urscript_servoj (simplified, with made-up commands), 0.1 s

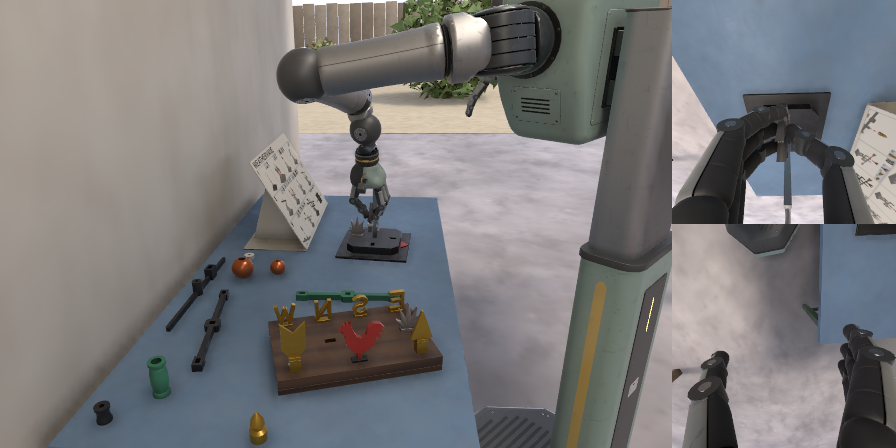R joints 134 61 -130 115 -82 17 97, 459 -371 353, 0 0 -100, 76 65 0, 126, tips 0 -75 145, 23 74 147, 0 74 147, -23 74 147. L joints 80 47 -101 114 -66 -15 5, 460 168 148, 9 -15 -98, 86 52 0, 5, tips 0 10 144, 23 -6 145, 0 -13 147, -23 -10 145. Torso joints 803. Base. Camera -440 1050 609, 71 -60 -36, -65 -76 -2
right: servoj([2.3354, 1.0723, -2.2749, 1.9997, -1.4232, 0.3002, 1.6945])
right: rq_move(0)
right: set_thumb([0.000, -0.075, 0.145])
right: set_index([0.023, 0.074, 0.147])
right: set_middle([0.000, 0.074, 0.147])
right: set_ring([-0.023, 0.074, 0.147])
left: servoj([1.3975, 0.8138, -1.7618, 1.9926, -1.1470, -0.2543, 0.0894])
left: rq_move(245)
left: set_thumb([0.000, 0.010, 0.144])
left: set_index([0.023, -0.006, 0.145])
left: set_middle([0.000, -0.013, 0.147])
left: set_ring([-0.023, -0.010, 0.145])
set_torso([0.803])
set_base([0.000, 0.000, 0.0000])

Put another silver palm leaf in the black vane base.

left: servoj([1.3659, 0.7139, -1.7532, 1.8953, -1.1315, -0.2813, 0.1570])
left: rq_move(255)
left: set_thumb([0.000, 0.000, 0.140])
left: set_index([0.023, -0.005, 0.145])
left: set_middle([0.000, 0.001, 0.141])
left: set_ring([-0.023, -0.008, 0.144])
